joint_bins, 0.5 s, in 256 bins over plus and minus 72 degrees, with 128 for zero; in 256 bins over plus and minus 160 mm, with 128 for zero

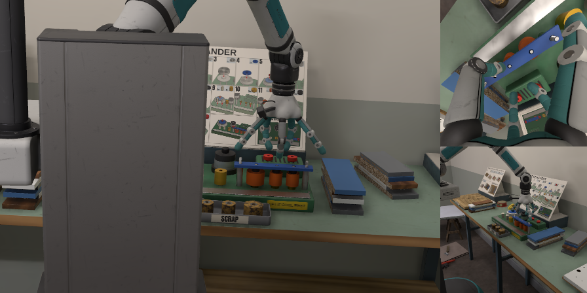R joints 43 46 92 -1 43 -35, 486 -393 102, -1 0 -100, 99 -13 -1, 56, tips 0 -36 146, 107 -35 134, 22 29 147, -21 29 147, -110 -36 132. Torso joints 830. Base. Camera -1178 -19 646, 94 -12 -31, -11 -99 5

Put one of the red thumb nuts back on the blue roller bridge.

127 151 86 129 146 128 93 128 128 128 129 128 127 128 128 128 128 128 128 128 128 128 128 128 128 128
